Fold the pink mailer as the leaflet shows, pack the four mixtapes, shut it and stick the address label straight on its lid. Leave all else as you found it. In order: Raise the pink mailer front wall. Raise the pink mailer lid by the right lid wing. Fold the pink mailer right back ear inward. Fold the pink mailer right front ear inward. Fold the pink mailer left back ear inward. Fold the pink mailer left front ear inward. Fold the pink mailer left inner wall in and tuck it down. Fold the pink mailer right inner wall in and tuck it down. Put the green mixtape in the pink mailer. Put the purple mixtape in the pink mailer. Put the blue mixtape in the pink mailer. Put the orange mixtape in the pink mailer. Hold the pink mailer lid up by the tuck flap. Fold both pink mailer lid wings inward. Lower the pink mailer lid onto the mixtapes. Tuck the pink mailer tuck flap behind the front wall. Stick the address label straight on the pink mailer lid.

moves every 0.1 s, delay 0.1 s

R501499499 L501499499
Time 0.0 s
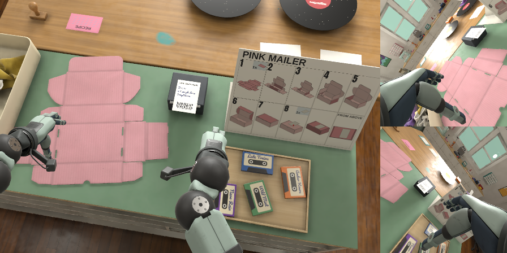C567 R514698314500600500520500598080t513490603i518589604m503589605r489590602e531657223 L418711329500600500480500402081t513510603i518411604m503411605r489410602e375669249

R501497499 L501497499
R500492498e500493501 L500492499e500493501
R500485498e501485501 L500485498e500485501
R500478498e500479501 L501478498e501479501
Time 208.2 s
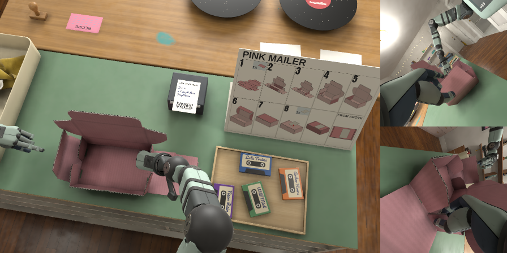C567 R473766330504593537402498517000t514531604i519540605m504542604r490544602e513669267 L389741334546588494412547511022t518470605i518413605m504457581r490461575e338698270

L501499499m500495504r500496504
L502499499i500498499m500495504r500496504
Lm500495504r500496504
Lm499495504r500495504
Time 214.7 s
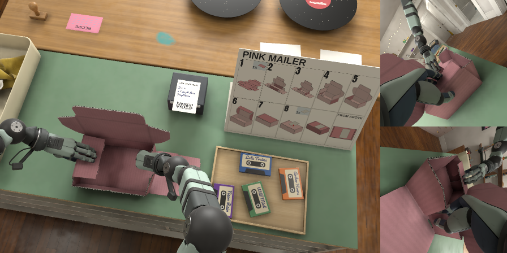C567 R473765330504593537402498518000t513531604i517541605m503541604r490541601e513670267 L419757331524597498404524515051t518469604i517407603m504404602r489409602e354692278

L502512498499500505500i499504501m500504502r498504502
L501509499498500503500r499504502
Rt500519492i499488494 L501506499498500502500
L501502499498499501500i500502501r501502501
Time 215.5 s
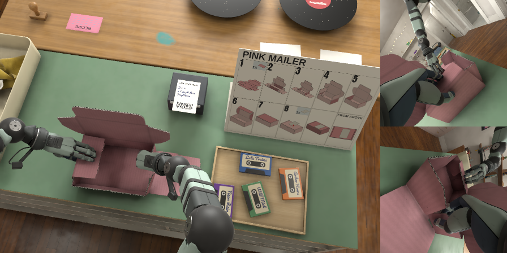C567 R473765330504593537402498518000t513531604i517541605m504541604r490541601e513669267 L419756331529595495406530514049t518470605i517410604m504407604r491411602e353694278

Ri499488494 Lt499497499i499503501m500503501r499498499
Lr498500500
L500499499t498497499
R500499500498500501500 Lt498497499m500503501
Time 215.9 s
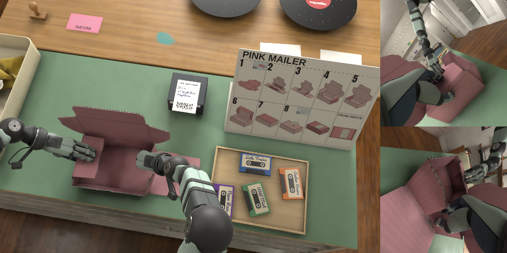C567 R473765330504593537402498517000t513531604i517542605m504542604r490542601e513669267 L419755331529596496405529514047t517470604i517411604m504408605r490409601e352693277

R500497501495500501500 Lt497497499r500501501
R501495503491500501500
R502494505487500502500t501518493i499487494m500498499
R502494506485500502500
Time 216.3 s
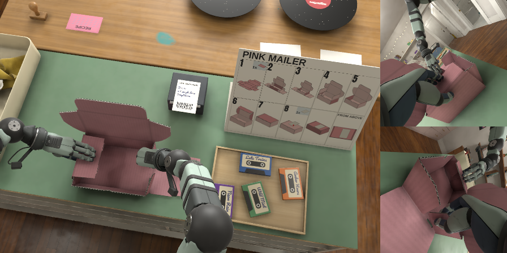C567 R473764331502597525402498518000t513531604i517542605m504542604r490542601e513671268 L419755331529596496405529514046t514469604i516412604m504409605r489410602e352693277

R501494506485500502500
R500495506487500502500
R500496505490500502500
R501497503494500501500
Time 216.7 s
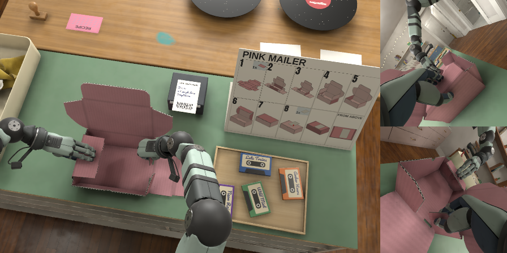C567 R474762334499600506402498518000t513531604i518542605m504542604r490542601e513676271 L419755331529596496405529514046t514469604i516412604m504409605r489410602e352693277

hold
hold
R500499499500500500500
R500499499
Rt497499499i500503501m500505501r500505501
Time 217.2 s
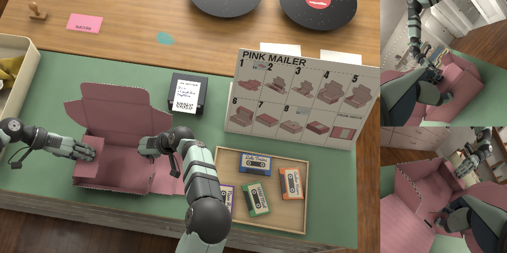C567 R474762334499600503402499518000t513531604i518542605m504542604r490542601e513677272 L419755331529596496405530514046t514469604i516412604m503409605r489410602e352693277

Rt496489501i500504501m500504500r501504500
Rt495483502m501504500r501507502
Rt495479501i500509502m501508503r501508503
Rt495479500i500509502m501508503r500508503
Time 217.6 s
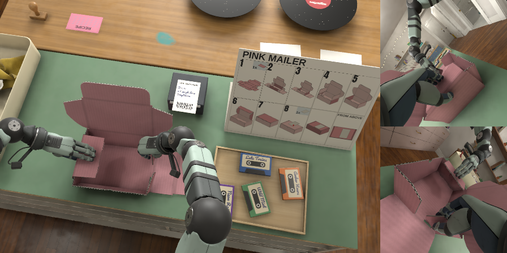C567 R474762334499600503402499518018t509516606i518547607m505548605r491549603e513677272 L419755331529596496405530514046t514469604i516412604m503409605r489410602e352693277

Rt496479498i500509502m500508503r499508502
Rt497481497i500507501m499509503r499509502
Rt498483495m499509502r499509502
Rt498485495i499504500m499509502r500509501
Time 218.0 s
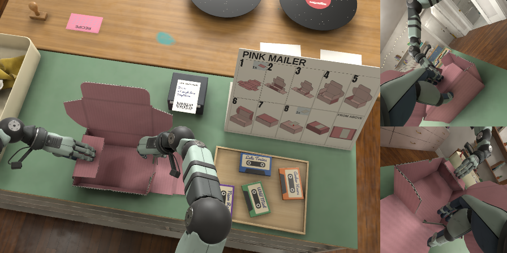C567 R474762334499600503402499518053t504493603i518557608m505559609r490560606e513677272 L419755331529596496405530514046t514469604i516412604m503409605r489410602e352693277

Rt498486494m499509501r500509501
Rt498489495i500504500m500509501r500509500
Rt499492495m500509501r499509500
Rm500509501r499509500
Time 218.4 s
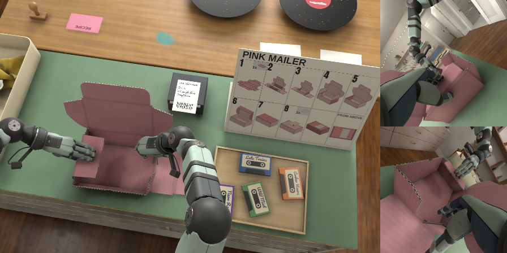C567 R474762334499600503402499518071t502480598i517557608m504570610r490571606e513677272 L419755331529596496405530514046t514469604i516412604m503409605r489410602e352693277

R500497499m500509500r499509499
R500491499499502500500m500509499r499509499
R500483500499505500500m500509499r499509498
R500478500498508499500m500509499r499509498
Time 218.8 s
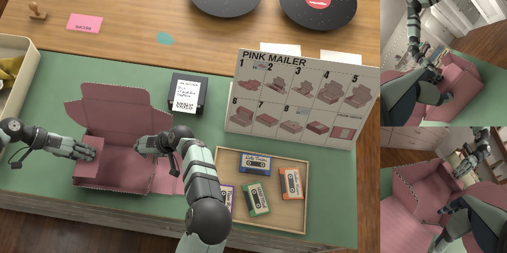C567 R474758334499600502402499522080t502476595i518557608m504582610r488582605e513675271 L419755331529596496405530514046t514469604i516412604m503409605r489410602e352693277

R501476499498511499500m500509498r500509498
R501481498498513500500t499500500m500509498r500509497
R500488498499515501500t498500500m500509498r500509497
R499492497500516501500m500509497r499508497 L501500499
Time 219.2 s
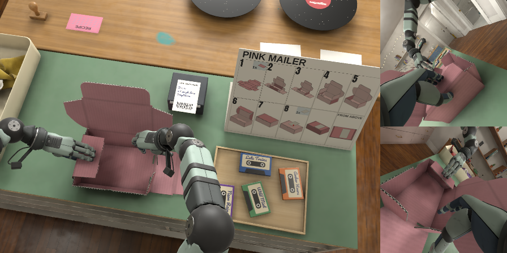C567 R474751334500600500408500540080t501476595i518557608m504593608r488594602e513668266 L419755331529596496405530514046t514469604i516412605m503409605r489410602e352693277

R499493495501516501500t501499500m500509497r499508496
R499494493501516500500m500509496r499508496
R499496493501516500500m500509496r499508495
R498496492501516501500m500509496r499508495
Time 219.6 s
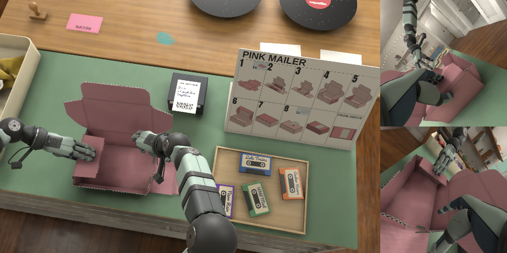C567 R474748332499600501420499560080t502476596i518557608m504604604r487604597e513663261 L419755331529596496405530514045t514469604i516412605m503410605r489410602e352693277

R498496492500516501500m500508495r499506495
R498497491500516501500m500508495r500507495
R498498491501516500500i500504500m500508495r500506495
R499498492501516500500m500508494r500507494
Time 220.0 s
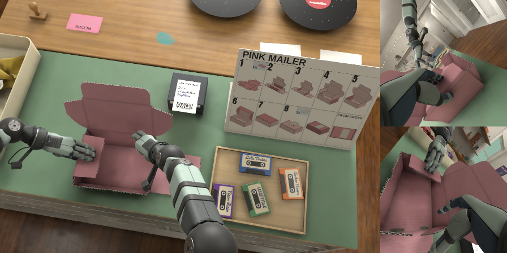C567 R473747329498600502437497577080t503477596i518557608m504615598r486612591e512658257 L419755331529596496405530514045t514469604i516412605m504410605r489410602e352693278

R499499493501516500500m500508494
R499500493501516500500m500507494r499505495
R500500493501516500500m500506495
R500500493501516501500
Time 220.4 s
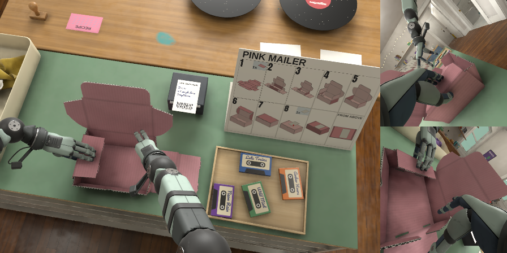C567 R472747326499600504457496590080t503477596i517557608m504624591r486618585e508654254 L419755331529596496405530514045t514469604i516412605m504409605r489410602e352693278

R500500494501516501500
R500501494501516500500
R500502493501516500500
R500502494501516500500
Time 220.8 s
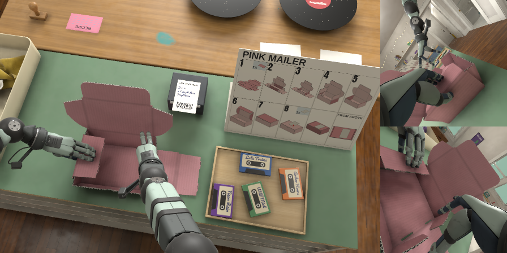C567 R472748324499600506480494598080t503477596i517557608m504625589r485619585e502652252 L419755331529596496405530514045t514469604i516412605m504409605r489410602e352693278

R500502495501516500500
R499503494501516500500
R499503494501516500500e480500504
R500504494501516500500
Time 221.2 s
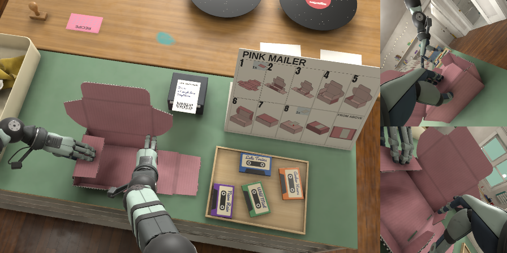C567 R472749322500600507503493600080t503477596i517557608m504625589r485619585e494650253 L419755331529596496405530514045t514469604i516412605m503409605r489410602e352693278

R501505494501516500500
R501505495501513500500
R501504496501509500500
R501502498500505500500i500504500
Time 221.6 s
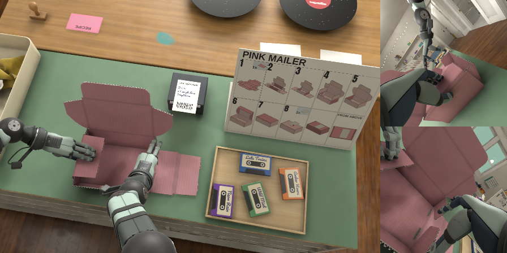C567 R472751321502600509522491597080t503477596i517558608m504625589r485619585e486651254 L419755331529596496406530514045t514469604i516412605m504409605r489410602e352693278

hold
hold
R500500499
R500502500497500501500
R500505501493501502500
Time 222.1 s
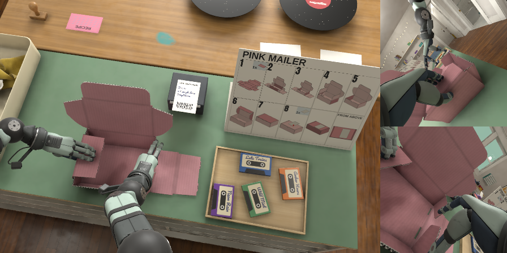C567 R472752320502600508524492597080t503477596i517558608m504625589r485619585e486651254 L419755331529596496405530514045t514469604i516412605m503409605r489410602e352693278

R500507501491501502500
R499506501492501502500
hold
hold
